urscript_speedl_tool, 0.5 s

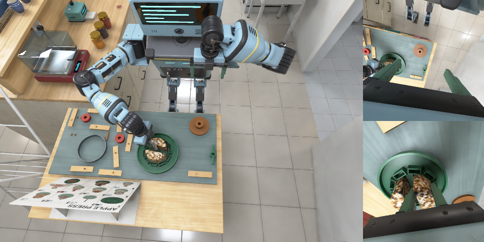R -191 962 377, 26 96 -5, 22 0 98, 39. L 78 655 545, 0 100 0, 100 0 -8, 110. Base. Camera 1051, -4 89 45, 100 4 0

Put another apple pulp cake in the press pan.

speedl(in_tool([0.002, -0.002, 0.007, 0.00, 0.00, 0.00]), a=5) # right
rq_move(188) # right
speedl(in_tool([0.000, 0.000, 0.000, 0.00, 0.00, 0.00]), a=5) # left
rq_move(0) # left
set_base([0.000, 0.000, 0.000])
